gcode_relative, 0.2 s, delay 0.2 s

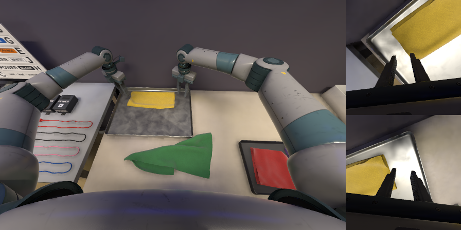R 697 -41 82, 0 0 -100, -48 -88 0, 39. L 693 335 75, 1 -9 -100, -48 -88 7, 37. Base. Camera 129 4 660, 56 2 -83, 3 -100 0

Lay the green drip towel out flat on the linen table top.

T1 G91 G1 X-2.6 Y0.0 Z2.7 A0.0 B0.0 C-7.8 S39.1
T2 G91 G1 X-3.3 Y2.4 Z0.0 A-1.2 B-1.0 C-7.7 S40.5
